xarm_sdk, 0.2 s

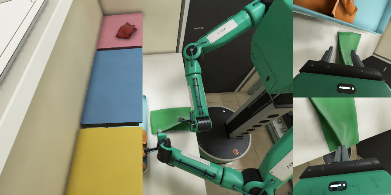R 422 119 99, 6 -42 -90, -3 -91 42, 3. L 619 203 87, 9 -63 -77, 0 -78 63, 60. Base. Camera 631 468 1027, 6 -50 -86, -100 2 -8
right.set_servo_cartesian([422.3, 119.4, 99.3, 155.0, -3.6, -0.1])
right.set_gripper_position(21)
left.set_servo_cartesian([619.1, 202.9, 87.2, 140.8, -3.9, 3.4])
left.set_gripper_position(461)
base.move(0.0, 0.0, 0.0)

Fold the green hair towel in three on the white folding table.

right.set_servo_cartesian([423.1, 112.9, 115.9, 154.8, -3.5, -0.1])
right.set_gripper_position(16)
left.set_servo_cartesian([616.7, 205.2, 89.6, 138.2, -3.8, 3.6])
base.move(0.0, 0.1, 0.0)
